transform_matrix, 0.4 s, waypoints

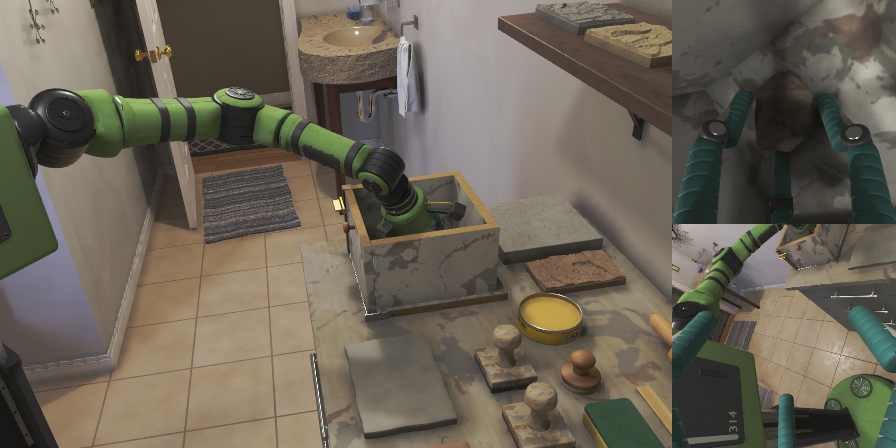R 352 -57 1312, -6 93 -37, 97 -3 -24, 102. L 443 667 939, 17 44 -88, 66 -72 -23, 57. Camera 945 -202 1594, -56 66 -50, 79 61 -8
right matrix: 0.230 0.971 -0.058 0.352 0.369 -0.032 0.929 -0.057 0.900 -0.235 -0.366 1.312; gripper: 0.102
left matrix: 0.735 0.657 0.166 0.443 0.541 -0.716 0.442 0.667 0.409 -0.235 -0.882 0.939; gripper: 0.057

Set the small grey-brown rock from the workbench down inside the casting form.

right matrix: 0.231 0.971 -0.058 0.352 0.369 -0.032 0.929 -0.057 0.900 -0.236 -0.366 1.312
left matrix: 0.735 0.658 0.166 0.442 0.541 -0.716 0.442 0.666 0.410 -0.235 -0.881 0.938; gripper: 0.071
